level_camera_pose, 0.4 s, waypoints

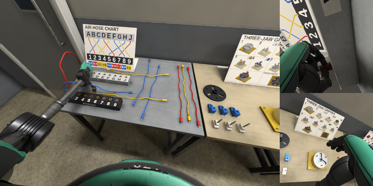R 522 60 153, 0 100 1, 58 -1 82, 96, tips 15 -12 123, 21 106 124, 4 106 125, -13 107 122, -28 104 102. L -420 496 611, -80 38 46, -48 5 -88, 1, tips 15 -38 105, 18 -61 110, 7 -45 62, -10 -43 56, -23 -42 50. Base. Head 5 48. Camera 551, 0 78 63, 100 1 0
R630515288500600501558499582096t500500500i500500500m500500500r500500500l500500500 L395624403420538546452505412001t500500500i500500500m500500500r500500500l500500500 B500500500 E500500

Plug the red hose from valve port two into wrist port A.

L394626402419539545453503412001t505482487i506526481l501500501
